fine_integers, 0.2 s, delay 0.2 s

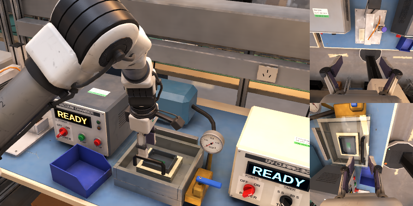R 514 -417 1030, 17 1 -98, -98 -2 -17, 40. L 564 246 1255, 0 0 -100, 0 -100 0, 96. Camera -125 -727 1586, 79 35 -51, 42 -91 1
51396,-41732,102969,-21510,21005,-1773,3983,56373,24629,125489,-31411,1,35,9600

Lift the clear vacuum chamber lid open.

51291,-41955,102583,-21270,21307,-1899,3982,56374,24665,125482,-31416,1,18,9600
